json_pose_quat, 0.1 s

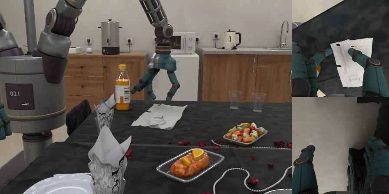R 742 125 49, 0 0 -100, 0 100 0, 202, tips 0 -119 232, 37 116 235, 0 116 235, -37 116 235. L 38 743 22, -1 -3 -100, 39 92 -3, 60, tips 0 45 232, 37 -159 211, 0 -43 234, -37 -159 212. Camera 1581 775 364, -97 -7 -22, -8 100 0
{"right": {"position": [0.742, 0.125, 0.049], "rotation": [0.001, 0.000, -1.000, 0.001], "gripper": 0.202, "thumb": [0.000, -0.119, 0.232], "index": [0.037, 0.116, 0.235], "middle": [0.000, 0.116, 0.235], "ring": [-0.037, 0.116, 0.235]}, "left": {"position": [0.038, 0.743, 0.022], "rotation": [0.004, -0.201, -0.979, 0.015], "gripper": 0.060, "thumb": [0.000, 0.045, 0.232], "index": [0.037, -0.159, 0.211], "middle": [0.000, -0.043, 0.234], "ring": [-0.037, -0.159, 0.212]}}

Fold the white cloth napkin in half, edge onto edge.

{"right": {"position": [0.742, 0.126, 0.048]}, "left": {"position": [0.030, 0.737, 0.026], "rotation": [0.007, -0.231, -0.972, 0.045], "index": [0.037, -0.165, 0.205], "middle": [0.000, -0.044, 0.234], "ring": [-0.037, -0.165, 0.207]}}
